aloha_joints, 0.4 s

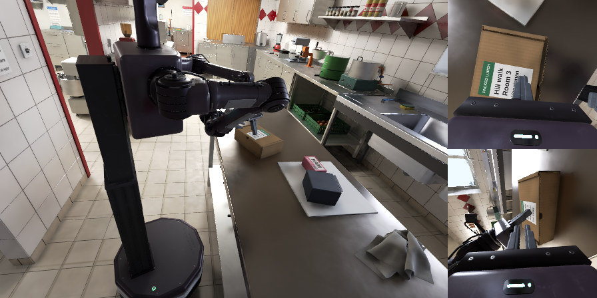R joints 92 10 -139 122 69 -96 158, 462 13 158, 91 10 -40, -40 -5 -91, 10. L joints 82 28 -89 80 -63 5 63, 563 20 93, 8 -41 -91, -98 -19 0, 0. Torso joints 791. Base. Camera -72 -754 604, 42 73 -54, 89 -45 8
[1.439, 0.485, -1.562, 1.403, -1.107, 0.088, 1.099, 0.00, 1.612, 0.171, -2.425, 2.128, 1.207, -1.677, 2.756, 0.09, 0.791, 0.000, 0.000, 0.000]

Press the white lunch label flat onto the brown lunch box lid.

[1.431, 0.478, -1.565, 1.392, -1.102, 0.086, 1.094, 0.00, 1.607, 0.175, -2.422, 2.126, 1.208, -1.674, 2.751, 0.09, 0.791, 0.000, 0.000, 0.000]
